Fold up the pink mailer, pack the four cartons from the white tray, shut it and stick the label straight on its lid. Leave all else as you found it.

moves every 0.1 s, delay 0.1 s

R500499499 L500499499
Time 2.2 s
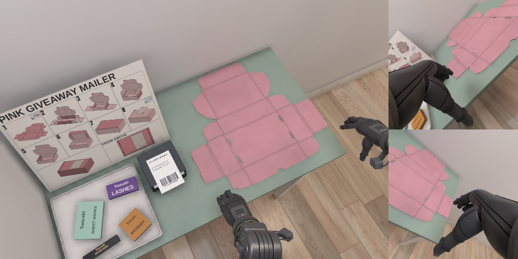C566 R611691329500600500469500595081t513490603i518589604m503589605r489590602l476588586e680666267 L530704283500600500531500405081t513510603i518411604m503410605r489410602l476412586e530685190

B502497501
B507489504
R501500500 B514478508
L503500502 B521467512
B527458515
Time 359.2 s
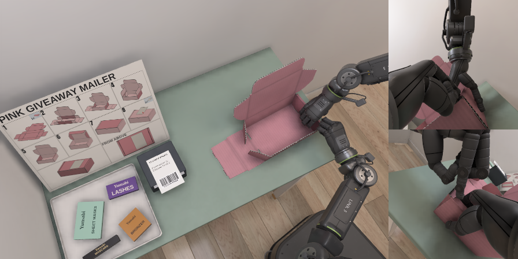C566 R602732364503600502421503439005t512532604i518551604m503549605r489547602l477548592e674642368 L604718357467558575523582447000t518464568i515463604m505464563r491466555l481467551e580706250

R501501499m501496498
hold
Ri500498500 L499499502
Rt499508498 L498499504
L498501504
L499503501
L500505500
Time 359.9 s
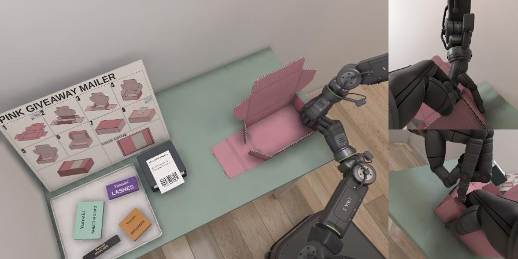C566 R602732364502600502421503439006t512532604i518551605m504549605r489547602l477548592e674642368 L604718358467558575523582447000t518464568i515463604m505464563r491466555l481467551e580706250

L501506499e499499503
L501507499
L501509498i499498501
L500510498i499498501
L499511498i500498501
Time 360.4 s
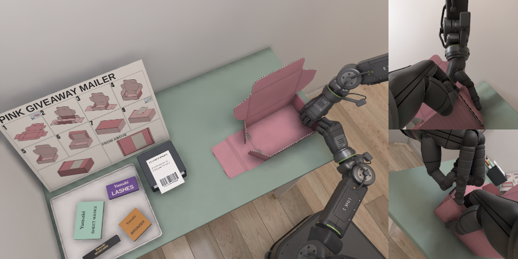C566 R602732364502600502421503439006t512532604i518551605m504549605r489547602l477548592e674642368 L605720358467557575523582448000t518463568i514458605m505464563r491466555l481467551e580706251

L498509499i500503499
Rt501508497m500496499 Li501506498
L497506500i501508498
hold
Li501509497
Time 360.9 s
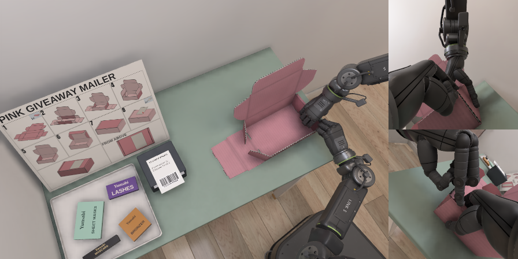C566 R602732364502600502421503439006t512532604i518551605m504549606r489547602l477548592e674643368 L605721357468557576523582448000t518463567i513453607m505464563r491466555l481467551e580706251

Li502511497
L496507500i502513496
L496509499i502514495
L495511498i502515495
L494513498i503517494
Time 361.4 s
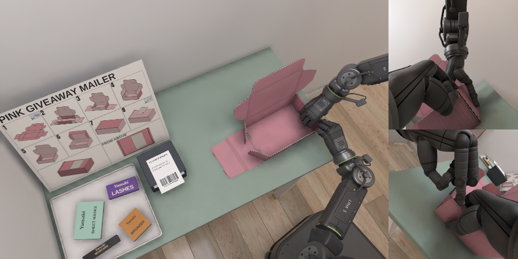C566 R602732364502600502421503439006t512532604i518552605m504549606r489547602l477548592e674643368 L605721357468557576523582448000t518463567i513451607m505464563r491466555l481467551e580706250

L494513498i503519494
Li503521493
Li504524492
Rt502507498m500495498r501496498
Li504526491
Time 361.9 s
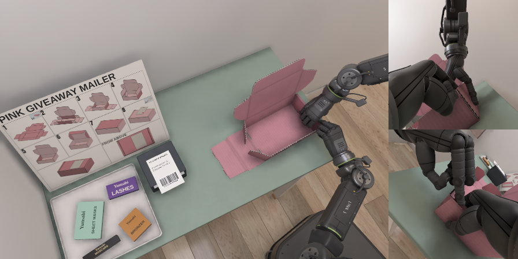C566 R602732364502600502421503439006t512532604i518552605m504549606r489547602l477548592e674643368 L605722356468556576522583449000t518463567i513447607m505464563r491466555l481467551e580706250

Li503527491
R500500500t501504499i500499500m500498499r500498499 Li503528490
R499499501t500501500i500501500m500501500r499500500 Li503528489
R498499502t500499500r500501500l500501500 Li503529488
Rt500498500i500502500m500501500r500502500l500502500 Li505531487
Rt500498500i500502500m500502500r500502500l500503500 Li506533485
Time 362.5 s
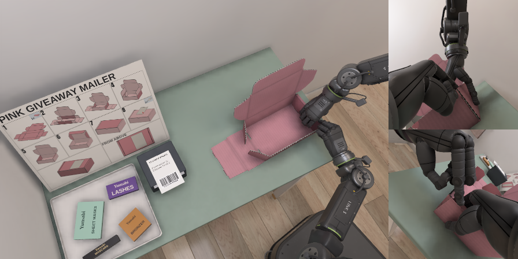C566 R602732364503600502421503439008t512531604i518553605m503551606r489548602l477548592e674643368 L605722356468556576522583449000t518463567i513449607m505464563r491466555l481467551e580706250

Rt500497500i500503500m500503500r500503500l500504500 Li507533485
R499500500t500492500i500507500m500508499r500509500l500508500 Li507534484
Rt500492500l500508500 Li508535483
Ri500503500m500504499r501505500l500507500
Rt500497500i500499500m500500499
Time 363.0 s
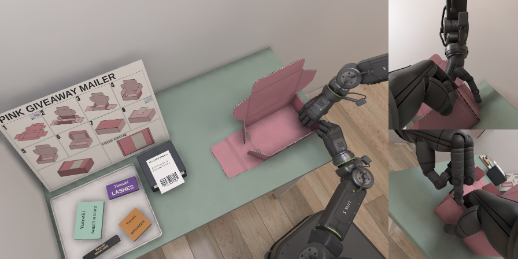C566 R602732364503600502421503439022t512524604i518560605m503558606r489557602l477557592e674643368 L605722356468556576522583449000t518463567i513450607m505464563r491466555l481467551e580706250

Ri500497500m500499500
Li509535483
R500500500
hold
Li508534483
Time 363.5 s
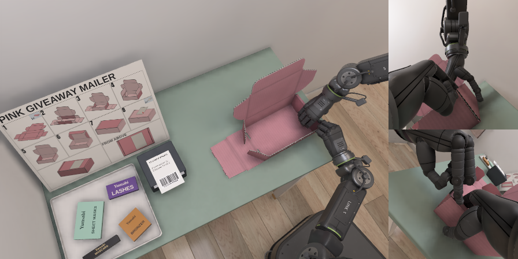C566 R602732364503600502421503439024t512521604i518558605m503558605r490558602l477560592e674643368 L605722356467556576522583449000t518463567i513451607m505464563r491466555l481467551e580706250

hold
hold
R496498499 L496509500i509534482
R495497498 L497505501
R495497498 L497501502i509534482
L499498501
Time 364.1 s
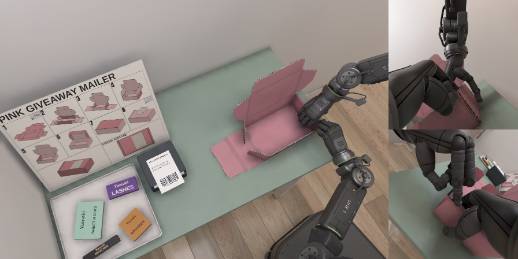C566 R601731364503600502421503439024t512521604i518558605m503558605r490558602l477560592e674642368 L604721357467556576523583449000t518463567i514455606m505464563r491466555l481467551e580706250

L502493496i508529483
L505488490i507526484
L506484486i507522485
L506482487i506517487
L504486491i499495503
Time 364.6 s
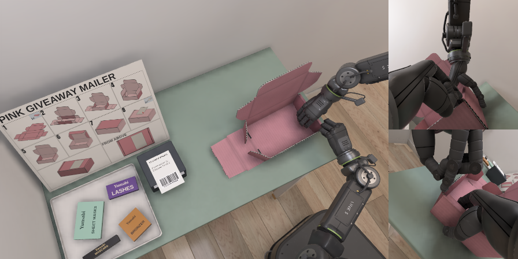C566 R600731364503600502421503439024t512521604i518558605m503558605r490558602l477560592e674642368 L606716354468558575523582447000t518465568i518476597m505464563r491466555l481467551e579707249

Li497488507
L501498498i497487507
Li499494503
Li500498501
Li500498501
hold
R501499498
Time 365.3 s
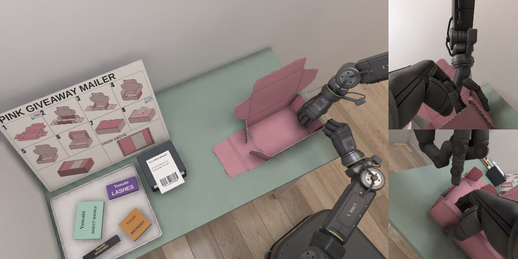C566 R600731364503600502421503439025t512521604i518558605m503558605r490558602l477560592e674642368 L607713353467558575523582447000t518463568i515461604m505464563r491466555l481467551e579707247

R502499498
hold
hold
hold
R498501503500501500500t501500500 L500496499493502498500e494497503
R496502508499502501500 L501493499487504495500e490495505
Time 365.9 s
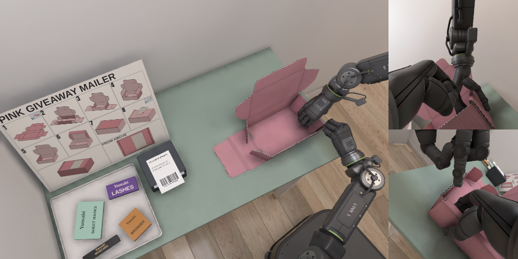C566 R601731364503600502421503439025t512521604i518558605m503558605r490558602l477560592e674641368 L607713353467558575523582447000t518463568i515461604m505464563r491466555l481467551e579707247

R494503510499503502500i500499501 L501491499482506493500
R494504510499503502500 L501492500481507492500
R494504510499503502500i500499500 L500496502481505493500
R495504510 L499500503483503494500
R497502507 L498502504484501494500
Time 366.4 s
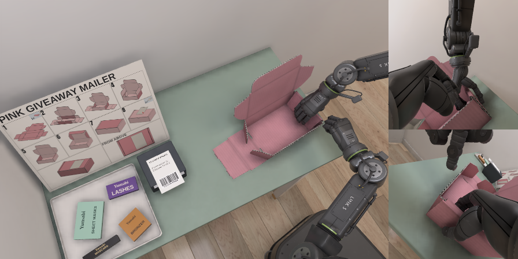C566 R598732368501600500419501442026t513520604i518558606m503558605r490558602l477560592e673645368 L607711353479577560525564428000t518463567i515460604m505464563r491466555l481467551e575704250

L498503505484500495500
R500500501500501500500t499501500 L497503505484500495500
L497504504484500495500
R501500499 L498502502489500496500
hold
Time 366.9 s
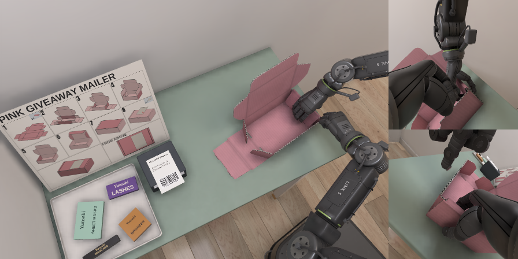C566 R597733370500600500418500443026t513520605i518558606m503558605r490558602l477560592e673647367 L606713355486591540529542414000t518463567i515460604m505464563r491466555l481467551e575702257

Rt500502500
Ri500499499
Rm500499500
Rm500497500r500497500l500497500
R501500499i500501500m500499500r500495500l500494500
R502500500t501506499i500498500
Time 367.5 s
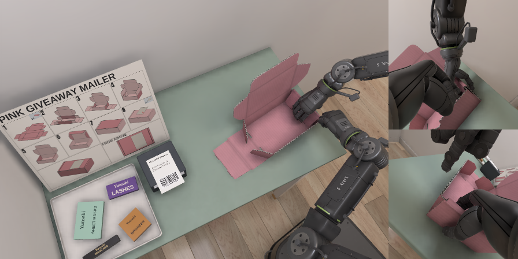C566 R598733370500600500418500443025t512521605i518558605m503558605r490558602l477560592e673646368 L606714355488593535530537412000t518463567i515460604m505464563r491466555l481467551e575702259

Rt501511497i500496499m500498499r500499500
R503501500t501511497r500498499
R502500500t501509498i500496499m500497499r500497499
hold
Rt500505499i500496499l500499500
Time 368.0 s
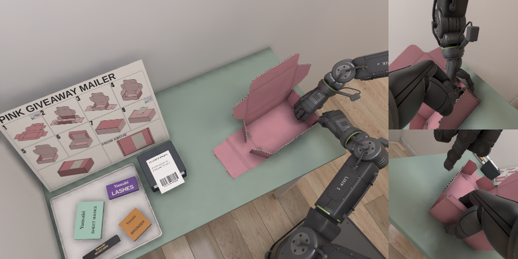C566 R599733371500600500418500443017t513527603i518556604m503556605r490555602l477555592e674647368 L606714355488593535530537412000t518463567i515460604m505464563r491466555l481467551e575702259

Rm500497499
Rt500506498i499496499
hold
hold
hold
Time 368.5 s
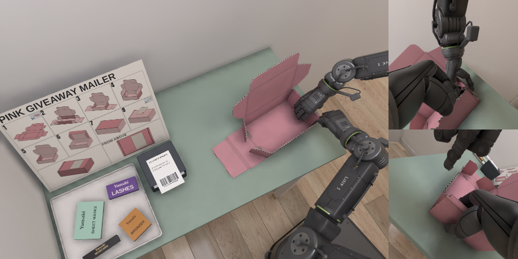C566 R599733371500600500418500443015t513527603i517555604m503555605r490554602l477554592e674647368 L606714355488593535530537412000t518463567i515460604m505464563r491466555l481467551e575702259

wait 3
R499500499t501516495i500491498m500495499r500496499
Rt503528487i500484495m500492497r500495498
R499500500t505533482i500481493m501490496r501493498
Rt504529483i499481492
Rt504528484i499480491m501489496r501494498l500497500
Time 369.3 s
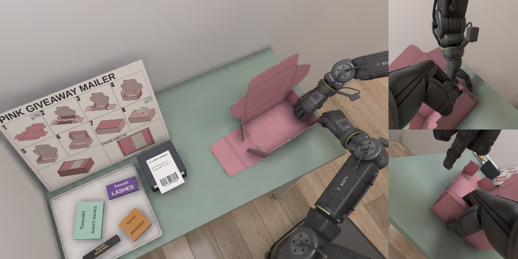C566 R598734371500600500418500443007t513533602i518553604m503553604r490552602l477554592e673647368 L606714355488593535530537412000t518463567i515460604m505464563r491466555l481467551e575702259

Ri499480491m500489496r500494498
Ri501479491l500497500
Rt503528484
hold
Rt502526486i497483493m500491496 L500500500501500500500
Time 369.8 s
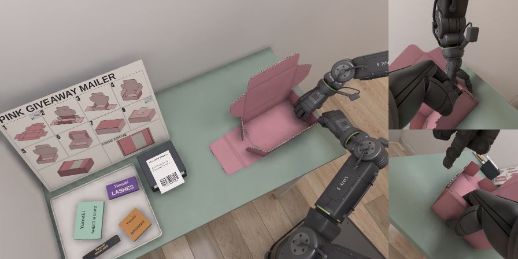C566 R598734371500600499418500443003t514534602i519550604m504550604r490549601l477550592e673647367 L606714355488593535530537412000t518463567i515460604m505464563r491466555l481467551e575702259

Rt501519491i498487495m500493497r501497499 L497502504505499502500
Rt500513494i500489496m500495497 L493504508509497503500e500501498
Rt500510496i502491497m500496498r500498500 L491505510512495504500e501502497
Rt499508497i501492497r500499500 L490505511512495505500
Rt499506498i500493498m500497499 L492505509509497504500
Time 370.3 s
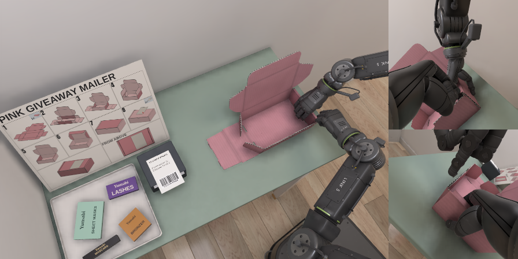C566 R598734371500600500418500443004t513534602i517551605m503550604r490549601l477550592e673647367 L604715358484589543531546417000t518463567i515460604m505464563r491466555l481467551e575702258

Rt499505498m501498499 L495505507506498502500
L496504505
Rt499505499l500498500 L497504504502500500500
Rm500498500
Ri500494498r500501500
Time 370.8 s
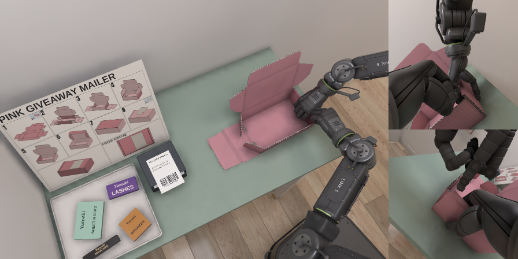C566 R598734371500600500418500443006t513532603i517550605m504550604r490549601l477549592e673647368 L601717362480584550532554422000t518463567i515460604m505464563r491466555l481467551e576703258

Rt499506498
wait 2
L500501500
L500503501
Rr500501500 L501505501
L501507500
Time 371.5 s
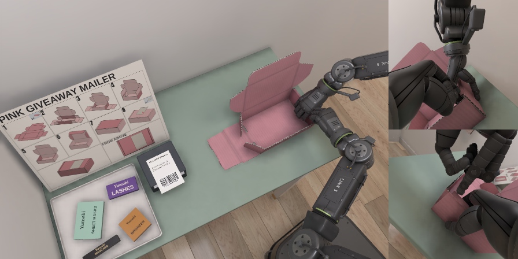C566 R598734371500600500418500443006t513532603i517550605m504550605r490550601l477548592e673647368 L601718362480584550532554422000t518463567i515460604m505464563r491466555l481467551e576703258

L501508499
L500509499i499500500
R500500499
hold
hold
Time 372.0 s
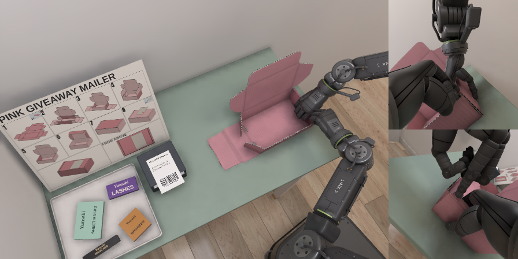C566 R598733371500600500418500443006t512532603i517550605m504550605r490550601l477548592e673647367 L602719362480584551532555423000t518463567i514458605m505464563r491466555l481467551e577703257

Rt500505499i500495499 L498509501i500503499
Rt500504499i500496499m500499500r500501501 L498511501
Rt500503499i500497499 L498513500i501504499
L498515500
Rt501503500m500500499 Li501505498
Rt501503500r500499500 Li501506498
Li501508497
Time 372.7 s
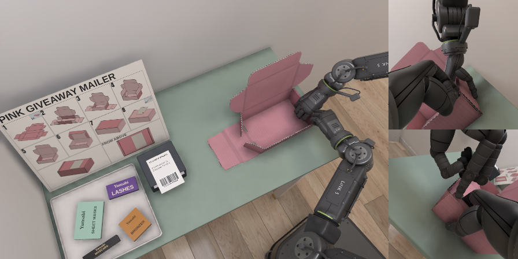C566 R598733370500600500418500443007t511531604i517550605m504550605r490551602l477548592e673648367 L602720362480583552532556423000t518463567i514455606m505464563r491466555l481467551e577703257

Rt501502499i500498499 Li501509497
Li502509497
L497514501i502510497
Rt500501500i500499500 Li502510496
Rt500500501i500501500m500501500r500501500l500501500 Li501511496
Rt500499500m500502500r500502500l500502500
Rt500498500i500502500m500503500r500503500l500503500 Li502511496
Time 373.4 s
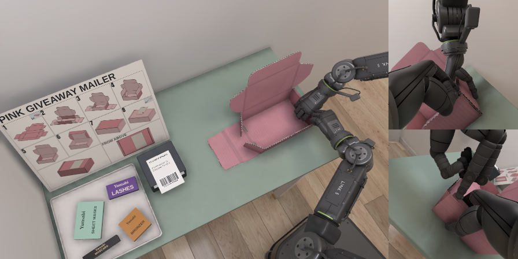C566 R598733370500600500418500443008t512530605i517551605m504550604r490551602l477548592e673648367 L602720362480583552532556423000t518463567i514455606m505464563r491466555l481467551e578703257

Rt500497500i500502500m500503500r500503500l500503500 Li502512496
hold
Ri500501500 Li502513495
Rm500499500 Li503515495
Rm500498500 Li503515494
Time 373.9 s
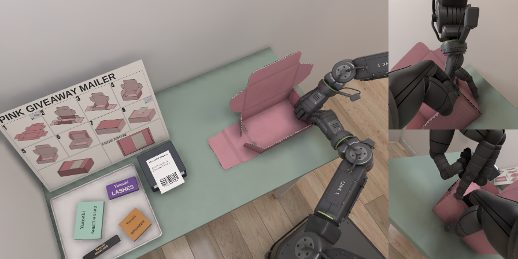C566 R598733370500600500418500443015t512527605i517555605m504554604r490554602l477552592e673648367 L602720362480583552531556423000t518463567i514455606m505464563r491466555l481467551e578703257

Li502516494
Ri500499500 Li496516493
Li499512494
Li502507496
Rt501504500i500499500m500499501r500497500l499498500 L501497497
